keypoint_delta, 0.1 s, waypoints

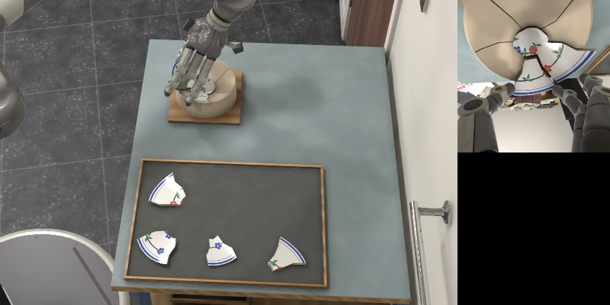R -124 1455 1381, -53 83 -15, 2 -16 -99, 74, tips 0 -50 176, 30 95 176, 0 48 178, -30 95 175. Base. Camera 2359, 0 79 61, 100 0 0

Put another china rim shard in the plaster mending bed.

R503504499497496484497500513t500509499i500500500m500484498 B500500500
